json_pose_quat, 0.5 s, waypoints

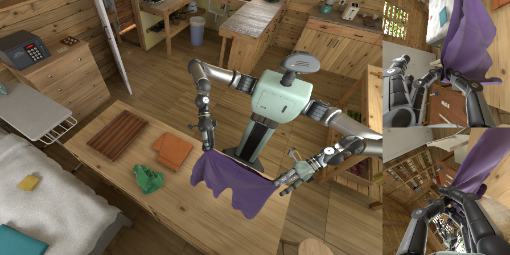R 654 -211 550, 63 53 -57, -67 0 -74, 0, tips 0 0 141, 23 -6 142, 0 14 151, -23 -8 141. L 652 128 554, 63 -53 -57, -67 1 -74, 0, tips 0 8 145, 23 -78 145, 0 -9 148, -23 -78 145. Base. Camera 1091 -66 1312, -53 -29 -80, -51 86 2
{"right": {"position": [0.654, -0.211, 0.550], "rotation": [0.454, -0.700, 0.542, -0.099], "gripper": 0.000, "thumb": [0.000, 0.000, 0.141], "index": [0.023, -0.006, 0.142], "middle": [0.000, 0.014, 0.151], "ring": [-0.023, -0.008, 0.141]}, "left": {"position": [0.652, 0.128, 0.554], "rotation": [0.099, -0.539, 0.703, -0.453], "gripper": 0.000, "thumb": [0.000, 0.008, 0.145], "index": [0.023, -0.078, 0.145], "middle": [0.000, -0.009, 0.148], "ring": [-0.023, -0.078, 0.145]}, "base": [0.000, 0.000, 0.000]}

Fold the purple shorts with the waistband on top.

{"right": {"position": [0.653, -0.204, 0.551], "rotation": [0.454, -0.700, 0.543, -0.098], "thumb": [0.000, 0.013, 0.133], "middle": [0.000, -0.011, 0.140], "ring": [-0.023, -0.009, 0.141]}, "left": {"position": [0.652, 0.135, 0.554], "rotation": [0.099, -0.539, 0.702, -0.454], "thumb": [0.000, -0.016, 0.132], "middle": [0.000, 0.028, 0.125]}, "base": [0.002, 0.104, -0.002]}
